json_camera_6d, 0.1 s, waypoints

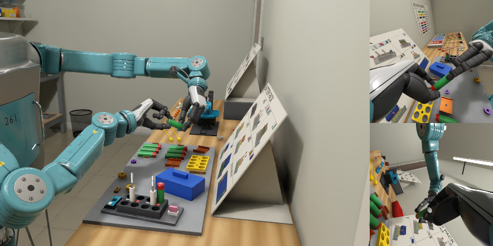R -52 -5 1011, 78 36 52, 15 -90 40, 4, tips 15 33 124, 15 61 125, 7 44 67. L -5 9 1039, -47 88 2, -46 -26 85, 8, tips 15 -30 124, 15 -62 126, 7 -45 63. Camera 442, 2 -96 -28
{"right": {"position": [-0.052, -0.005, 1.011], "rotation": [-0.611, 0.237, 0.755, 0.149, -0.903, 0.403], "gripper": 0.004, "thumb": [0.015, 0.033, 0.124], "index": [0.015, 0.061, 0.125], "middle": [0.007, 0.044, 0.067]}, "left": {"position": [-0.005, 0.009, 1.039], "rotation": [-0.755, -0.384, -0.531, -0.461, -0.265, 0.847], "gripper": 0.008, "thumb": [0.015, -0.030, 0.124], "index": [0.015, -0.062, 0.126], "middle": [0.007, -0.045, 0.063]}}

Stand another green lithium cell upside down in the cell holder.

{"right": {"position": [-0.052, -0.005, 1.011], "rotation": [-0.611, 0.237, 0.755, 0.149, -0.903, 0.404], "gripper": 0.000, "thumb": [0.016, 0.046, 0.120], "index": [0.017, 0.050, 0.121], "middle": [0.007, 0.044, 0.064]}, "left": {"position": [-0.005, 0.008, 1.038], "rotation": [-0.764, -0.382, -0.520, -0.452, -0.258, 0.854], "gripper": 0.011, "thumb": [0.015, -0.028, 0.124], "index": [0.014, -0.065, 0.126], "middle": [0.007, -0.045, 0.063]}}
